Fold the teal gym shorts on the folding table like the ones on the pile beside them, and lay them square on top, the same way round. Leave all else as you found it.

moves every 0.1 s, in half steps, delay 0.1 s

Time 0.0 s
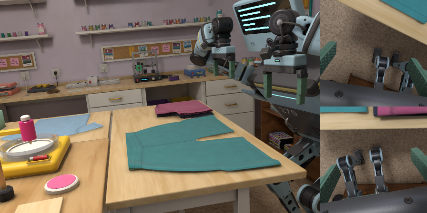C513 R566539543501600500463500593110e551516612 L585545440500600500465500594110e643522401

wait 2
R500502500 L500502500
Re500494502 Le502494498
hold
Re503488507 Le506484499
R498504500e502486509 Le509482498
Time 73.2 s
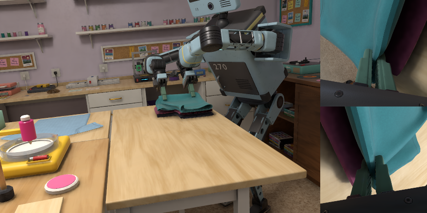C513 R500569583511578439514438423008e480527692 L536569589511578438487563577007e555497555

R499504506498500500500 L499504506e497514505
L500502502
hold
hold
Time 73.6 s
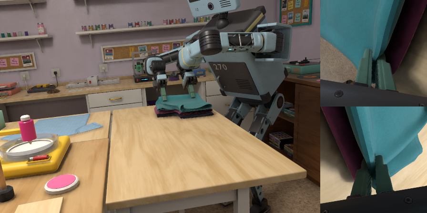C513 R500570584511578438513437424008e480527694 L536570590511578438487563577007e554501556

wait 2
R500500500
R500500500500500500530 L500500500500500500531
R500500500502500500500
R500498502 L500498502
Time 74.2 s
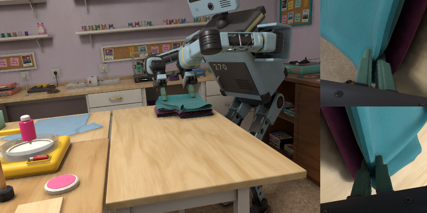C513 R500569584511578438513437424008e480527694 L536569590511578438487563577012e554500556

R500496502502500502500 L499496504
R499498506 L499498506502500500500
R499496504502500500500 L499496504
R500496502 L500496502
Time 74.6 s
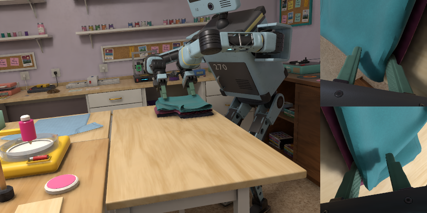C513 R500569584510579439514438423038e480527694 L536569591511578438487563577038e554500556

L500498502
hold
hold
hold
R499498506 L499500506502498500500
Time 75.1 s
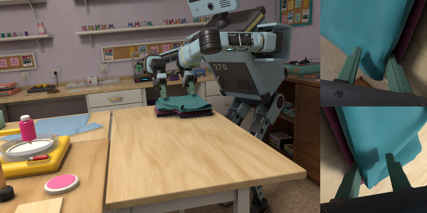C513 R500568585510579439514439422038e480526694 L536568591511578439487562577038e554500556

R498498512500500498500 L498500510504498501500e501516496
R499498516502500498500 L499498514e498526500
R499498516 L499498514504500501500e497522504
R498496518504500501500 L498496518506500501500
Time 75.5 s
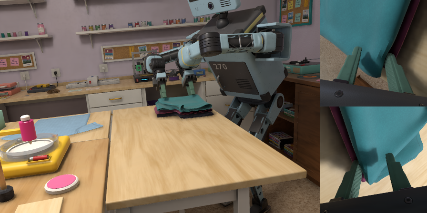C513 R500568587511580440514439422038e480525696 L535568593511580440486561578038e554503556

R496490518506500501500 L496492518506500501500
R498494518508500502500 L498494518506500501500
R496492518510502502500 L496492518508500502500
R496490520510502502500 L496492518510502502500
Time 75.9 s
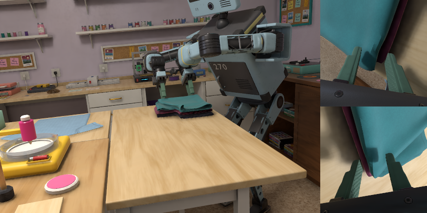C513 R499567591510582443514442419038e480524698 L535567597510582444485557581038e554504557

R498490520510500500500 L498490518512500502500
R498488520514500501500 L498486520514500501500e503486495
R496484520516500503500 L496484522516500501500e504480493
R498482518518500504500 L496482520516500503500e504478493
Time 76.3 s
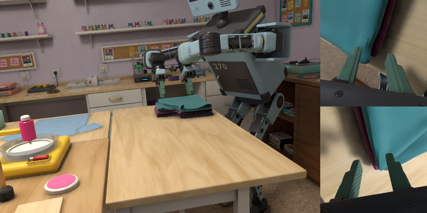C513 R498564595508587452514451414038e479520698 L534564602509588452485548586038e554503556

R499482516518500502500 L499482516518500504500e507478483
R498476510516500501500 L498478510518500504500e508476479
R499480504516500501500e493480474 L499480504516500503500e511476478
R502480502516500503500 L502480502514500501500e511478478
